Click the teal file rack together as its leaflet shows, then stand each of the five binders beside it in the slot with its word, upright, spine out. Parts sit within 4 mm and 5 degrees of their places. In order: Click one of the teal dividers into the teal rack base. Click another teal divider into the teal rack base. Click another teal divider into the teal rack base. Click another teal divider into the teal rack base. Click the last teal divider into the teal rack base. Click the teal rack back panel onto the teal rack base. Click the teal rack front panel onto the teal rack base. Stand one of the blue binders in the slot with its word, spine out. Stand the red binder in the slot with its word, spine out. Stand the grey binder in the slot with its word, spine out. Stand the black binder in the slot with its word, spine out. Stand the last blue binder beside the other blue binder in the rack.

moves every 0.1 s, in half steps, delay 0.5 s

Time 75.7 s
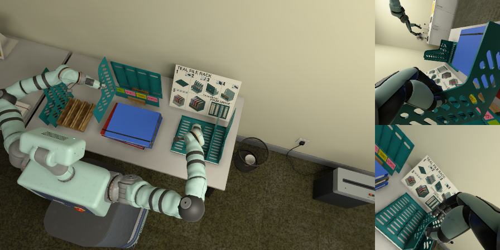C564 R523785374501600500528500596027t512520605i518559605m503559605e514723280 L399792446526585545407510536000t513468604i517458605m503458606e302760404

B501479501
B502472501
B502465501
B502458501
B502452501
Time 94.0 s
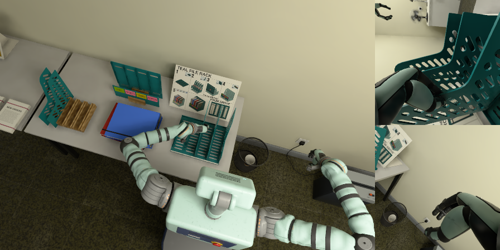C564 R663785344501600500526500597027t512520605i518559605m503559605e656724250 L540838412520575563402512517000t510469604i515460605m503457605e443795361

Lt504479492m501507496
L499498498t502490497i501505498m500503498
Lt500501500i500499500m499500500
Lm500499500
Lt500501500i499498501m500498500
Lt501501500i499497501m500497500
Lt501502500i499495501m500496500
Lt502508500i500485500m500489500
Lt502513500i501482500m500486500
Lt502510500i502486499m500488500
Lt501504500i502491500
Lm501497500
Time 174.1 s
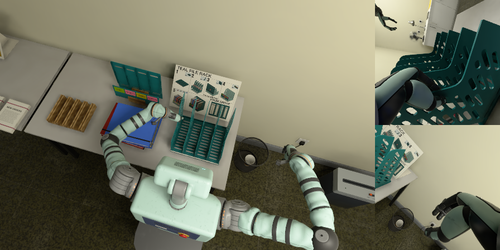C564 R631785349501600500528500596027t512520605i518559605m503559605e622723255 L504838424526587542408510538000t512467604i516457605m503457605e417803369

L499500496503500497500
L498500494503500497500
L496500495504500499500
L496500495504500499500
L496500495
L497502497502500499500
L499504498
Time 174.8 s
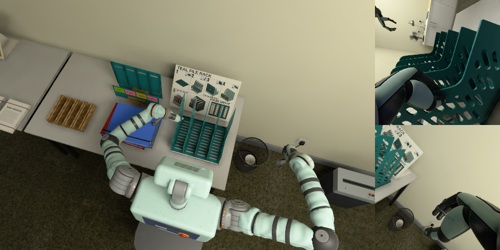C564 R631785349501600500528500596027t512520605i518559605m503559605e622723255 L504838423528585544408510538000t512467604i516457605m503457605e416804368

L499506498
L499508496t501482492
L499506496
L498506499
hold
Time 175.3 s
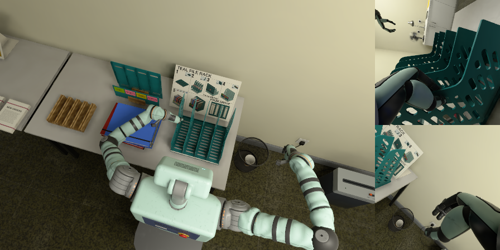C564 R631785349501600500528500596027t512520605i518559605m503559605e622723255 L504839423528584546408510538000t512467604i516457605m503457606e415805367

L499504498
hold
hold
L500498500500500500500
hold
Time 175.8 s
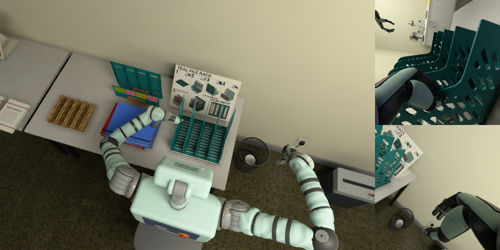C564 R631785349501600500528500596027t512520605i518559605m503559605e622723255 L504841423528584547408510538000t511467604i516458605m503457605e415805366

hold
L499498498
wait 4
L499496498
hold
hold
hold
R490498509t501498500i500502500m500502500 Lt502484494i500510496m500504498
R480498525t501496500i500504500m500504500 Lt501494498i500504498m500502499
R467500545i500504500m500504500 L500494494t500501500i500499500m500499500
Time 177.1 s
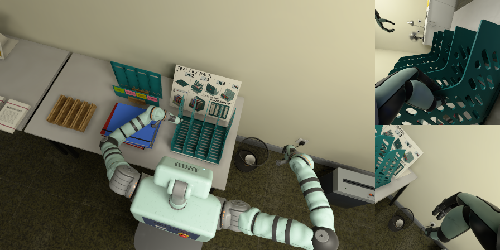C564 R631785349501600500528500596027t512520605i518559605m503559605e622723255 L503840423528584547408510538000t512468604i516458605m503458605e415805366

R454500564t500497500 L499488488i500500499
R448502572e565638591 L495466476i500499500
R446502577e543626610 L491442463t500500499i500499500m500498500
R438504581e518594624 L487424456t500503499i499496500m500496500
R433506584 L484412455t500501499i500495500m500495500
R433504584 L487406464t500507500i501490500m500491500
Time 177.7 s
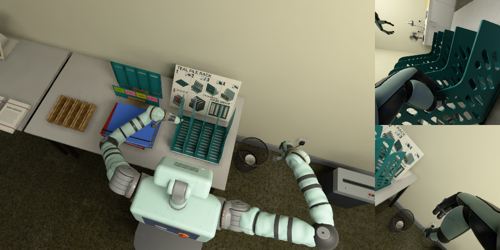C564 R625785357501600499528500596033t513517605i518563605m503563605e632737264 L503840422528584547408510538001t512470605i516457605m503457605e414805366

R435504582 L493404475t501511501i501486500m500487500
R438504581 L496398487t501513501i501486500m500486500
R440504580 L497394497t501508500
R440504580 L498398499
R440506580 L498410499
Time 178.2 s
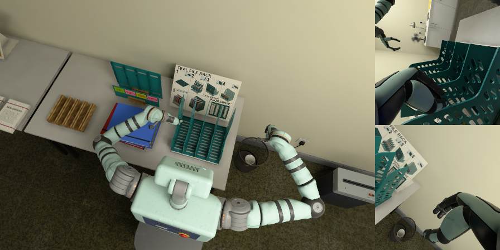C564 R610787380500600500528500596035t513515605i518563605m503563605e636761296 L501822412528584547408509538008t512473604i516453605m503452605e406797366

R440504580 L498432499
R444504579 L498454499
R443506575 L499476498
R445508568
R461504551
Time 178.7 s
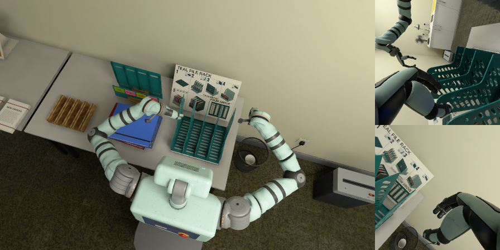C564 R593788404500600499528501596035t513515605i518563605m503563605e624766324 L500795410528584547408509538035t513485604i517437605m503437605e406783372

R480500531
R495500512
hold
hold
hold
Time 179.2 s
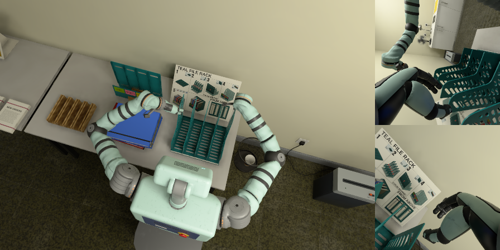C564 R577790425500600499528501596035t513515605i518563605m503563605e606766341 L500787410528584547408510538035t513485604i517437605m503437605e406780374

hold
hold
L501496498
R503498497
hold
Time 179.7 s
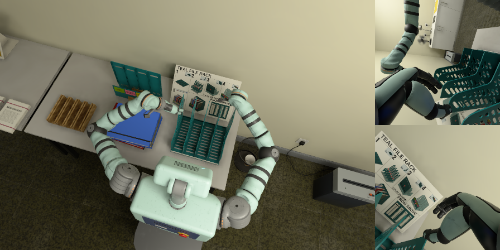C564 R575791428501600500528500596035t513515605i518563605m503563605e604766343 L500787410528584547408510538035t513485604i517437605m503437605e406780373

hold
hold
hold
L505496496499502498500
L515490495498504492500e506500505
L527482492498506486500e508498506
